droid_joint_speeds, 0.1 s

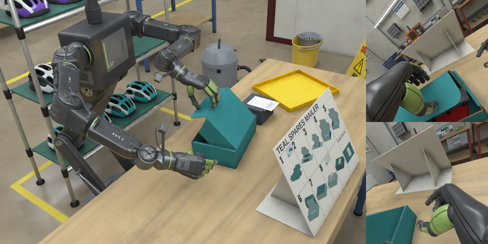R joints 88 54 -121 68 28 24 134, 640 -294 959, 22 86 -47, 97 -23 2, 25, tips 15 19 125, 15 74 125, 7 43 74, -10 41 66, -21 39 60. L joints 86 -1 -85 86 28 -90 84, 558 -116 1052, 34 0 -94, -94 0 -34, 52, tips 15 -14 124, 21 -80 125, 4 -81 125, -13 -82 122, -27 -84 109. Torso joints 441. Base. Camera 1047 -1193 1768, -40 73 -55, 90 44 -7

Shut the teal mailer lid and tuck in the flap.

[0.00, 0.01, 0.00, 0.01, 0.00, 0.00, 0.00, 0.82, 0.081, 0.110, -0.010, 0.025, 0.085, 0.005, -0.005, 0.000, 0.034, 0.000, 0.005, 0.040, -0.002, 0.005, 0.035, 0.00, 0.00, 0.00, 0.00, 0.00, 0.00, 0.00, 0.45, 0.000, 0.000, 0.000, 0.000, 0.000, 0.000, 0.000, 0.000, 0.000, 0.000, 0.000, 0.000, 0.000, 0.000, 0.000, 0.000, 0.000, 0.000, 0.00]
